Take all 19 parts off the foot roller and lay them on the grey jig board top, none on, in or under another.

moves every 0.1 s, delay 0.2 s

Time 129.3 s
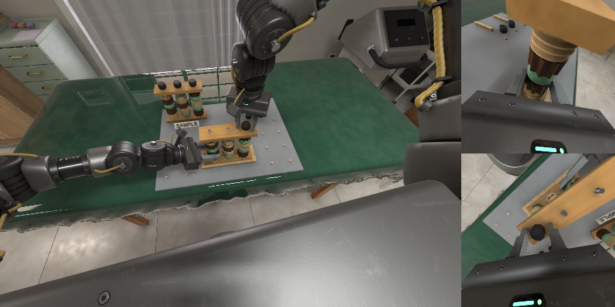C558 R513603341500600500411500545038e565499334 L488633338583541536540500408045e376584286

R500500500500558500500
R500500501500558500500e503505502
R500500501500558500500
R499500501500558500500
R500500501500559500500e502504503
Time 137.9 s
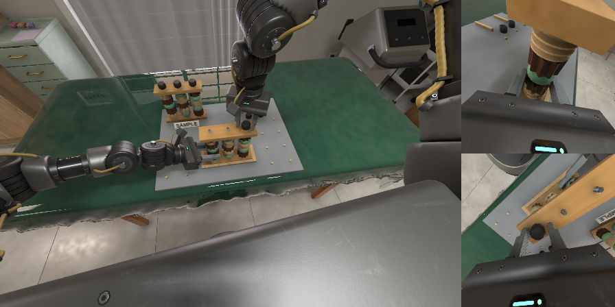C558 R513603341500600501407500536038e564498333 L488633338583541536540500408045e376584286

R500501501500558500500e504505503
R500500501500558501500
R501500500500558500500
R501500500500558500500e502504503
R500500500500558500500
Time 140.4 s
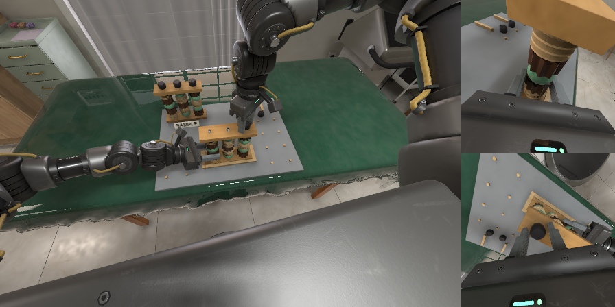C558 R513603341500600500437500423038e571512340 L488632338583541536540500408045e376584286

hold
hold
R500500500500500500493
hold
hold
hold
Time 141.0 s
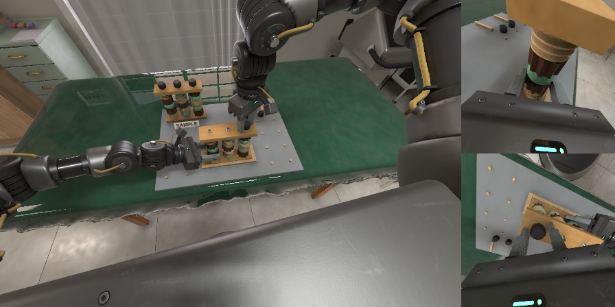C558 R513603341500600500428500430038e571512340 L488632338583541536540500408045e376584286

R500501501500500500493
hold
R500501500500500500493
hold
R500501500500500500493
hold
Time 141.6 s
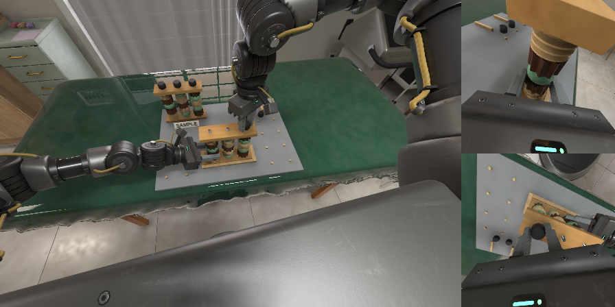C558 R513603341500600500428500430028e571512340 L488632338583541536540500408045e376584286

hold
R499500500
R499499500500496500500
R500499500500477500500e499494498
R500499500500456500500
R500499500500444500500
R500499500500442500500e497493497
R499499500500442500500
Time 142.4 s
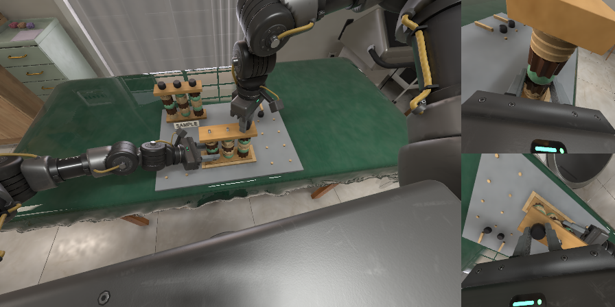C558 R513603341500600500463500407028e570511340 L488633338584541536540500408045e376584286

R499499500500442500500
R499499500500441500500e497493497
R500499500500442500500
R500499500500441500500
R500499500500441500500e497493496
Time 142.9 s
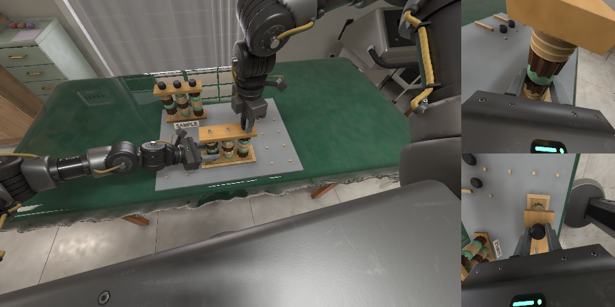C558 R513603341500600500561500421028e569508338 L488633338583541536540500408045e376584286

R500499500500442500500
R500499500500443500500
R500499500500442500500
R500499500500441500500e497492496
R500499500500441500500
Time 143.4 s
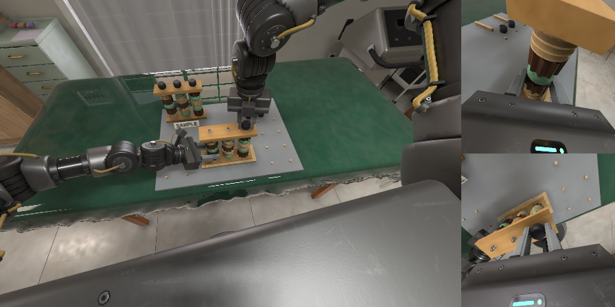C558 R513603341500600500599500513028e568505337 L488633338584541536540500408045e376584286

R500499500500442500500
R500499500500442500500
R500499500500442500500e497492496
R500499500500441500500
R500499500500441500500
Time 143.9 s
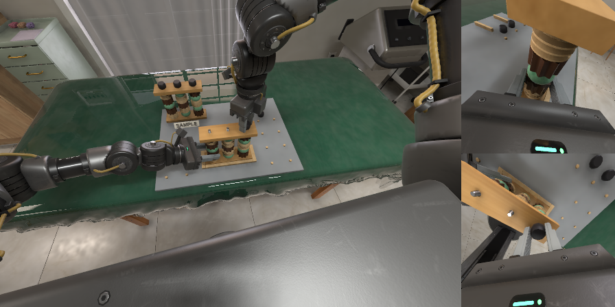C558 R513603341500600500549500587028e567503336 L488632338583541536540500408045e376584286

R500499500500442500500e497493496
R500499500500442500500
R500499500500442500500
R500499500500442500500e498494496
R500500500500442500500
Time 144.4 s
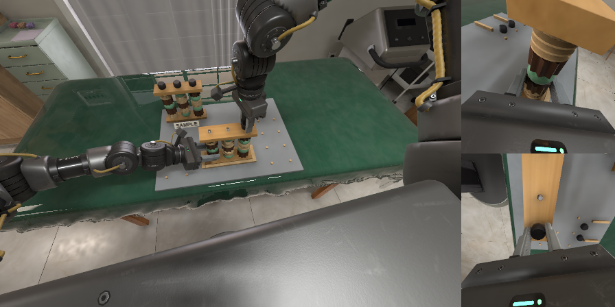C558 R513603341500600501440500580028e565499334 L488633338584541536540500408045e376584286

R500500500500444500500
R500500500500454500500e497494497
R500500500500466500500
R500500500500479500500
R500500500500488500500
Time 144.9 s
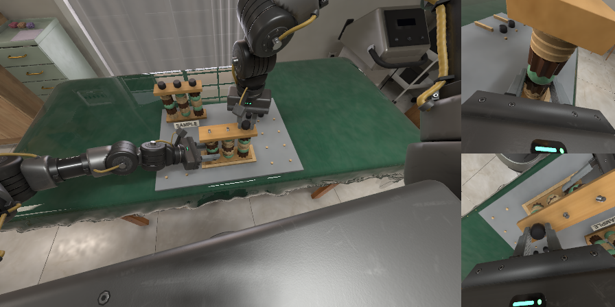C558 R513603341500600501400500501028e564496332 L488633338583541536540500408045e376584286

hold
hold
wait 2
R500501500500500500515
R500501500500500500510
hold
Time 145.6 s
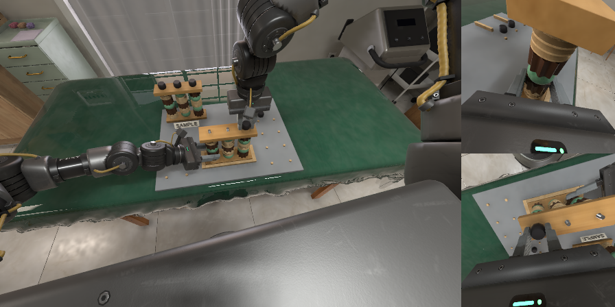C558 R513603341500600501401500485028e563496332 L488633338583541536540500408045e376584286

hold
R500500501500504500500
R500500500500523500500
R500500500500544500500
R500500500500555500500e503504503
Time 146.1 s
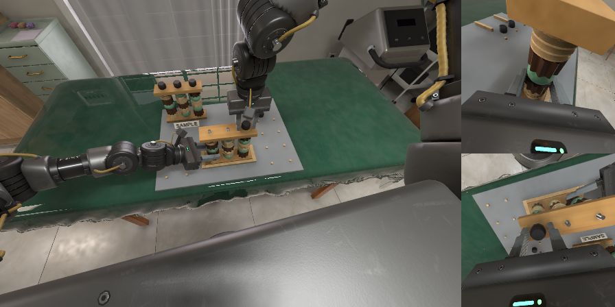C558 R513603341500600501401500487038e563497332 L488633338583541536540500408045e376584286

R500500501500558500500
R499500501500558501500
R500501501500558501500e503505503
R501501501500558500500
R500500500500558500500
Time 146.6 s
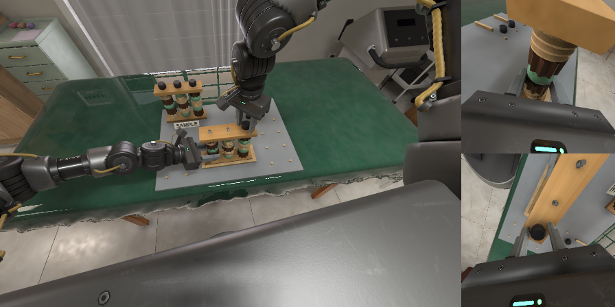C558 R513603341500600501437499578038e565500334 L488633338583541536540500408045e376584286

R500500500500559500500
R501500501500558500500e503505502
R501500501500557500500
R500500500500558500500
R500500500500559500500e502504502
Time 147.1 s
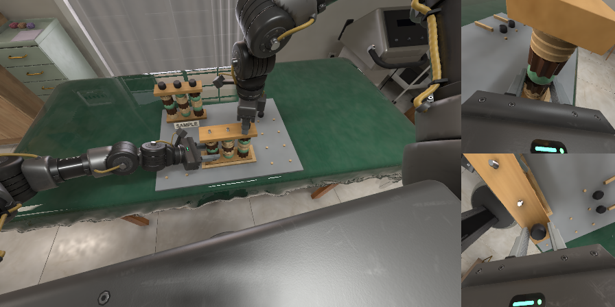C558 R513603341500600500535499594038e567503336 L488633338583541536540500408045e376584286

R500500500500559500500
R500500500500557500500
R500500500500558500500
R500500501500558500500e502504502
R500500501500558500500
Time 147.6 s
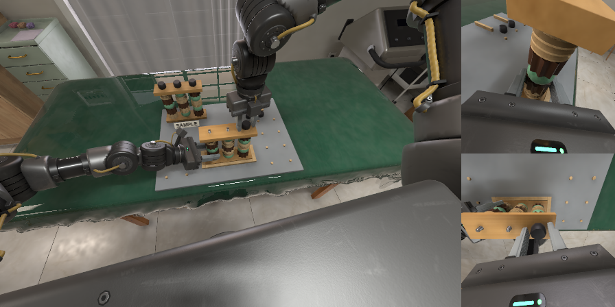C558 R513603341500600500599500517038e568506338 L488633338583541536540500408045e376584286

R500500500500558500500
R500501500500558500500e502505502
R500501500500558500500
R500501500500558500500
R500500500500558500500e502504503
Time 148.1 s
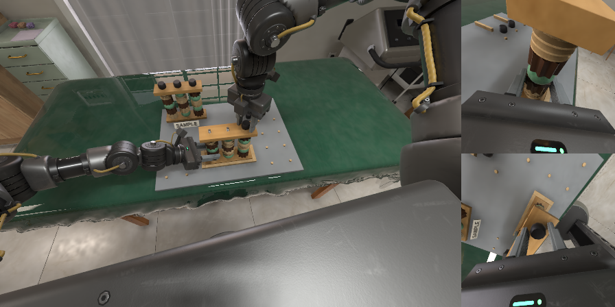C558 R513602341500600500564500423038e569508339 L488632338583541536540500408045e376584286

R500500501500558500500
R500500500500558500500
R500501500499556500500e502505502
R500500500500546500500
R500500500500533500500
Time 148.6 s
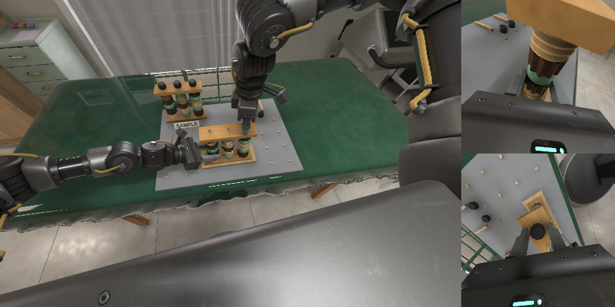C558 R513603341500600500476500403038e570511340 L488633338583541536540500408045e376584286

R499500500500520500500
R500500501500511500500
R500500501500505500500
hold
hold
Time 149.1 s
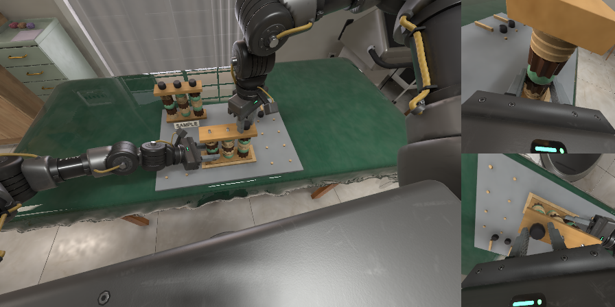C558 R513603341500600500429500430038e570512340 L488633338583541536540500408045e376584286

R500501500500500500493
hold
hold
hold
R500500500500499500493
hold
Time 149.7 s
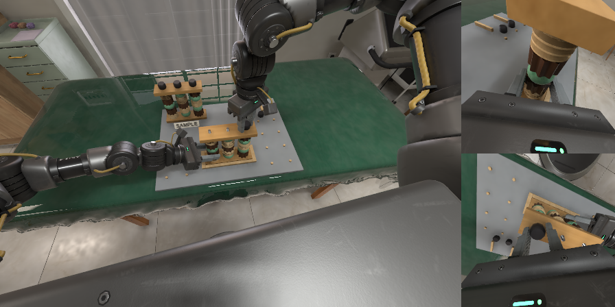C558 R513603341500600500428500430031e570512340 L488633338583541536540500408045e376584286

R499500500500500500493
hold
R499500500499500501493
hold
hold
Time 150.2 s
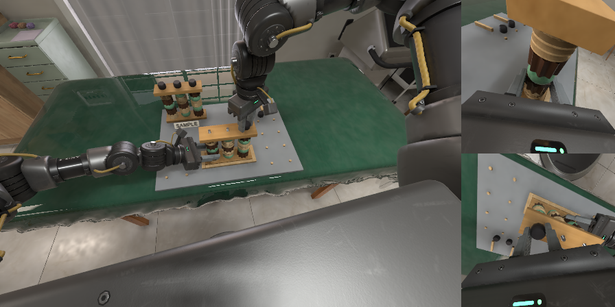C558 R513603341500600500428500430028e570512340 L488633338583541536540500408045e376584286

R500498500
R500496499500496500500
R500495499500477500500
R500495499499456500500e500492496
R500495500499444500500
R500495500500441500500
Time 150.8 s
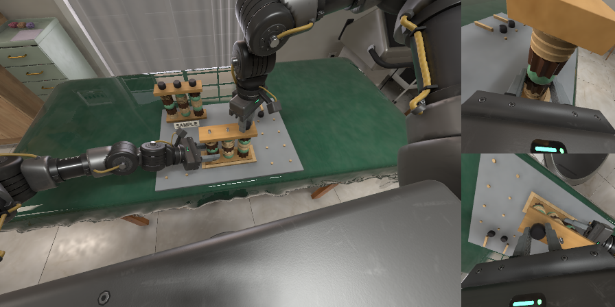C558 R513603341500600500445500417028e570512340 L488633338584541536540500408045e376584286

R500495500500441500500e499490496
R500496500500442500500
R500496500500442500500
R500496500500442500500e499491496
R500496500500442500500
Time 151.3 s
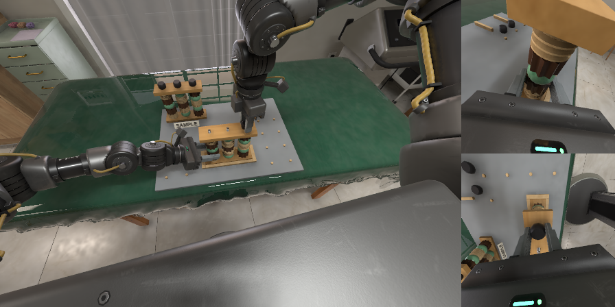C558 R513602341500600500553500415028e569508339 L488632338584541536540500408045e376584286

R500496500500443500500
R501496500500442500500e499491496
R501496500500442500500
R500496500500441500500
R500496500500441500500e497491495
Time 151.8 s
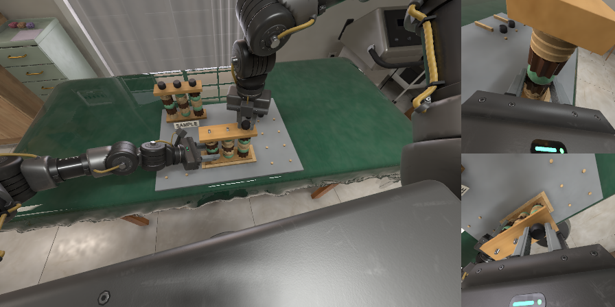C558 R513603341500600500600500502028e568505337 L488633338584541536540500408045e376584286

R500496500500442500500
R500497500500443500500
R500496500500442500500
R500497500500441500500e497491495
R500497500500441500500
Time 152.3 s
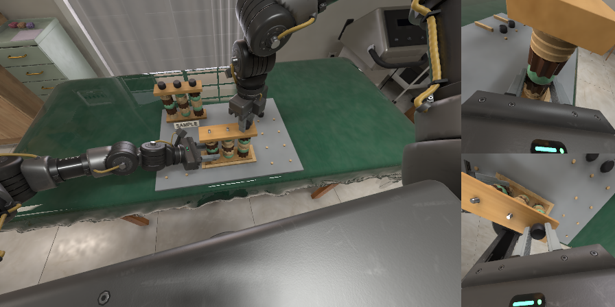C558 R513602341500600500557500582028e567503336 L488633338584541536540500408045e376584286

R499497500500442500500
R499497500500442500500e497492495
R499497499500442500500
R499497499500442500500
R499497499500441500500
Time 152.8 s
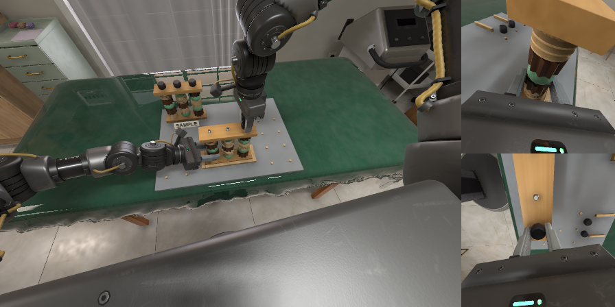C558 R513602341500600500458500591028e566500334 L488632338584541536540500408045e376584286

R500497499500442500500e498491495
R500498499500444501500
R500500500499454500500
R500501500499467500500
R500500500500479500500
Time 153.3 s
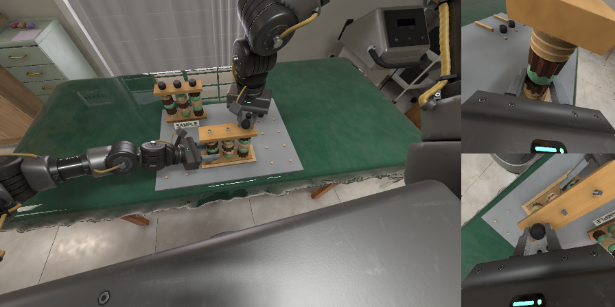C558 R513602341499600501401499513028e565497333 L488633338583541536540500408045e376584286

R500500500500489500500
R499500500500495500500
hold
hold
R500495500500501500500
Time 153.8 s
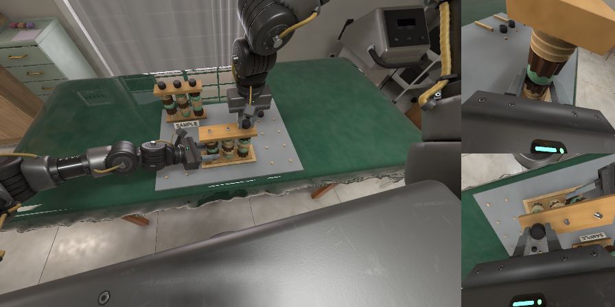C558 R513602341500600500401500485028e564496332 L488633338583541536540500408045e376584286

R500489500500502500500
R501483501500504500500e503488491
R503482505499505500500
R508488514499510500500
R513497523500515500500
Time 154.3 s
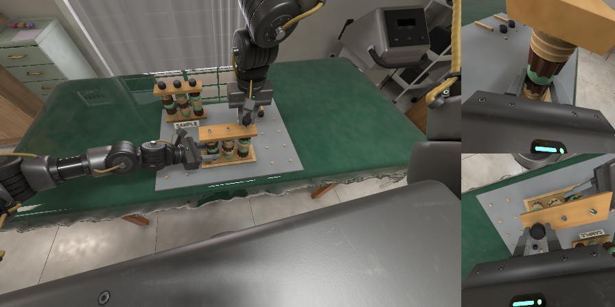C558 R513596341500600501401500489028e565493330 L488632338583541536540500408045e376584286

R518503530500518500500
R521504533500519500500
R521505535500519500500
R521505536501519500500e513517510
R521504535501519499500
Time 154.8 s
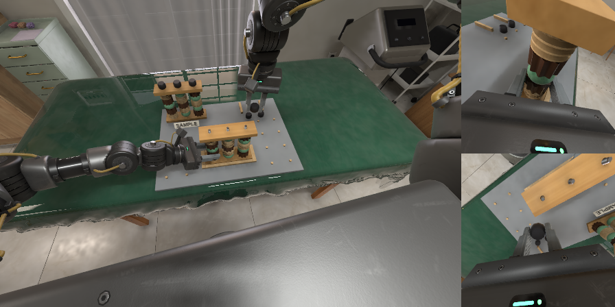C558 R522596356499600500402499520028e572496332 L488632338583541536540500408045e376584286

R521504534500519499500
R521506532500519500500
R520508531501520500500
R519511529501519500500e507521510
R518514528500519500500
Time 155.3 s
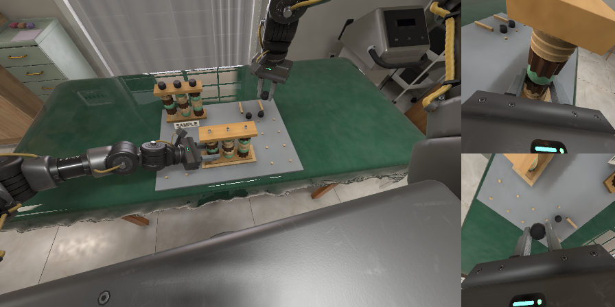C558 R533599374500600500415500553028e577504336 L488633338583541536540500408045e376584286

R518519527500520500500
R517523527501519500500
R516527526501519500500
R514530524500519500500
R513533521500520500500e499535511
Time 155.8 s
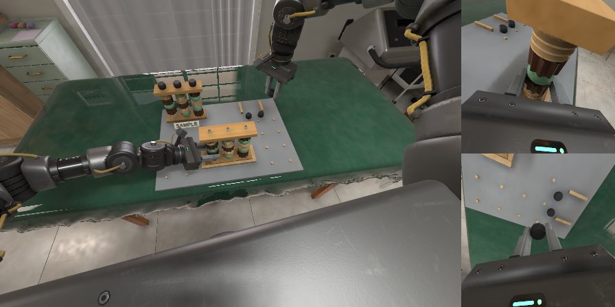C558 R542609387500600500438500578028e578516341 L488633338583541536540500408045e376584286

R513534518501519499500
R515535517501519499500
R514534518501519500500
R511532515500518500500
R508529512500515500500
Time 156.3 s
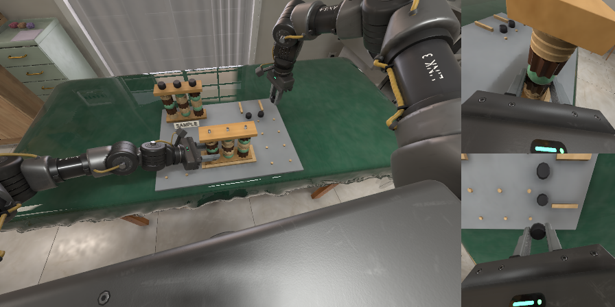C558 R549626397500600500469500595028e576533346 L488633338583541536540500408045e376584286

R505526508501509500500
R503525505501504500500
R502522503500502500500
R501519501
R500515500500501500500
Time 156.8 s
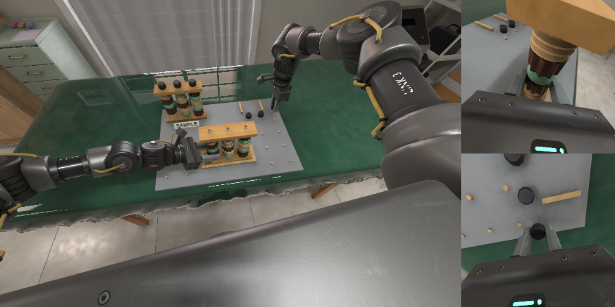C558 R552640401500600500484500599028e572544347 L488633338583541536540500408045e376584286

R500512499
R500506500501501500500
hold
hold
hold
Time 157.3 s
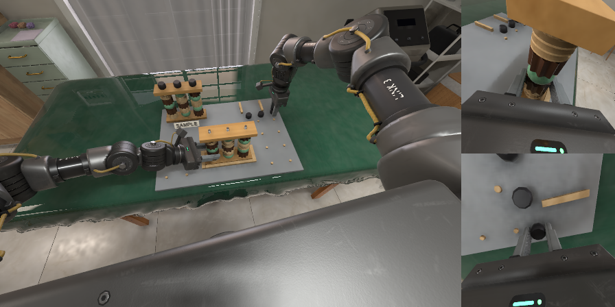C558 R552645401500600501485499599028e572548347 L488633338583541536540500408045e376584286

R500500500500500500514
R500500500500500500510
hold
hold
hold
hold
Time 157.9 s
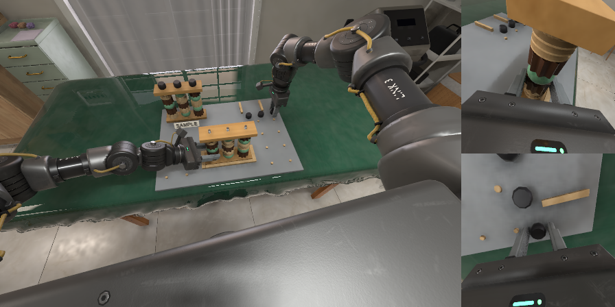C558 R552645401500600501485499599038e572548347 L488633338583541536540500408045e376584286

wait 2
R500496500
R500490500e503498500
R500482501
R499477500499500500532
R495471496
R490466492
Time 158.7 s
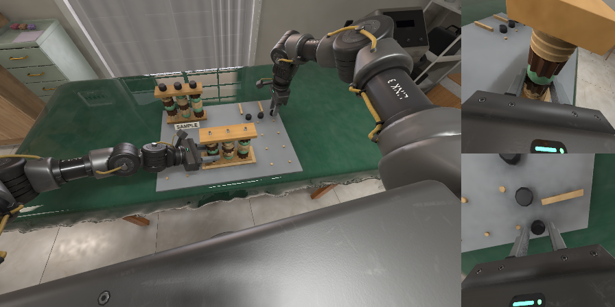C558 R551640401500600501485500599042e573546347 L488635338583541536540500408045e376585286

R485463488
R481462485500500500500
R479462484
R480462483
R481464481
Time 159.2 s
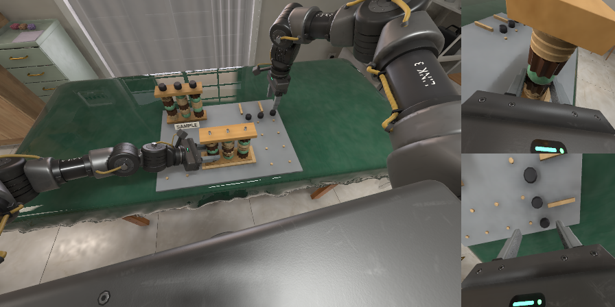C558 R544623395500600501485499599070e576535346 L488635338584541536540500408045e376585286

R480466478e499472491
R477470475
R474474472e493472490
R473478470
R474485467
